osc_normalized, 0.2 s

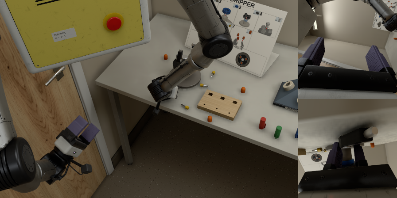R 256 -304 27, 54 -46 -71, 65 76 0, 27. L -28 69 290, 38 -84 37, 37 -23 -90, 94. Base. Camera -724 17 1100, 66 -15 -73, -31 -95 -9

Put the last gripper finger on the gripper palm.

[0.000, 0.000, 0.000, 0.000, 0.000, 0.000, 0.48, 0.000, 0.000, 0.000, 0.000, 0.000, 0.000, -1.00, 0.000, 0.000, 0.000]
